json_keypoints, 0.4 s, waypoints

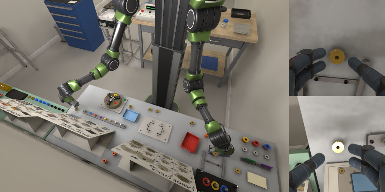R 611 -459 917, 0 0 -100, -14 99 0, 36, tips 0 -27 145, 12 26 146, -12 26 146. L 416 589 880, 0 0 -100, -17 99 0, 34, tips 0 26 145, 12 -25 146, -12 -24 147. Base. Camera 798 337 1808, -48 -32 -81, -50 86 -4
{"right": {"points": [610.6, -458.6, 1037.1, 614.4, -486.7, 917.2, 606.8, -431.3, 917.0], "thumb": [0.0, -27.4, 145.0], "index": [11.5, 25.6, 146.3], "middle": [-11.5, 25.7, 146.4]}, "left": {"points": [415.7, 589.6, 999.6, 411.2, 615.6, 879.5, 420.2, 562.6, 879.7], "thumb": [0.0, 26.2, 145.4], "index": [11.5, -24.9, 146.4], "middle": [-11.5, -24.5, 146.8]}, "base": [0.0, 0.0, 0.000]}

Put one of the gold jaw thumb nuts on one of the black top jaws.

{"right": {"points": [610.6, -458.5, 1037.2, 614.3, -486.6, 917.3, 606.7, -431.3, 917.1], "thumb": [0.0, -27.5, 145.0], "index": [11.5, 25.3, 146.2], "middle": [-11.5, 25.8, 146.4]}, "left": {"points": [415.4, 589.2, 985.5, 411.1, 615.1, 865.4, 420.0, 562.4, 865.6], "thumb": [0.0, 26.4, 145.5], "index": [11.5, -24.6, 146.1], "middle": [-11.5, -24.2, 146.3]}, "base": [0.1, -0.1, 0.000]}
